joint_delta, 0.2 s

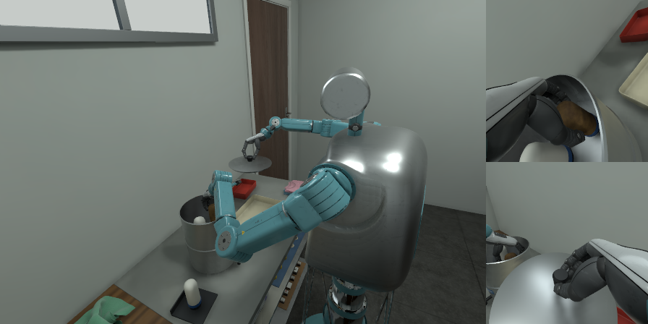R joints 78 49 -69 82 108 -50 9, 570 -177 370, -16 58 -80, 92 37 9, 22, tips 15 27 124, 21 67 125, 4 61 125. L joints 49 21 -45 93 24 -82 37, 565 129 229, 0 1 -100, -99 11 0, 59, tips 15 -10 124, 21 -84 126, 4 -84 125. Torso joints 400. Base. Camera -117 722 851, 58 -71 -41, -79 -60 -9

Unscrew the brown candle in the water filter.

R500500500500501499500485t501509498i500494498m500497499 L515544507469675600261491t500495500i500505500m500505500
